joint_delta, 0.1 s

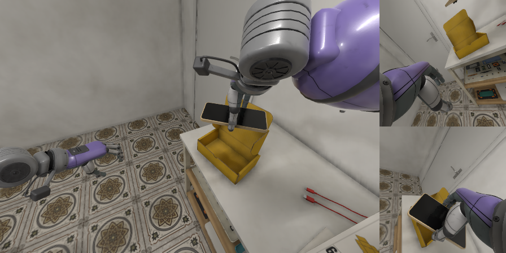R joints 125 37 -81 124 63 -103 93, 481 -82 1088, 5 -2 -100, 98 -21 5, 70, tips 15 5 125, 21 90 126, 4 90 126, -13 90 121. L joints 70 92 -73 121 85 -13 -11, 430 293 889, 21 -15 -97, -79 55 -26, 56, tips 15 -12 125, 21 -82 125, 4 -83 126, -13 -82 122. Torso joints 425. Base. Camera 174 7 1314, 74 6 -67, 8 -100 0

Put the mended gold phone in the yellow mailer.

R501503502506502498503485t500536495i499480499m500489499r501494500 L500504499506486503514501t500499500i500500500m500500500r500500500 B510506500
